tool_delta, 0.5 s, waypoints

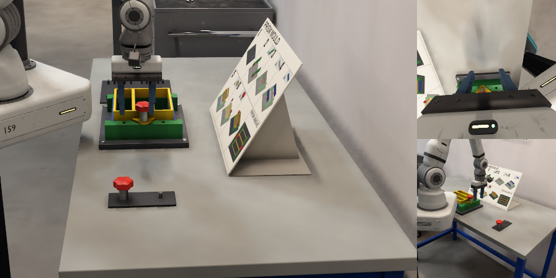R -151 565 1493, -1 100 0, -99 -1 -13, 55. Base. Camera 693, 1 39 92, 100 -2 0

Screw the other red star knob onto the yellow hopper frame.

R629524522500500389504 B500500500
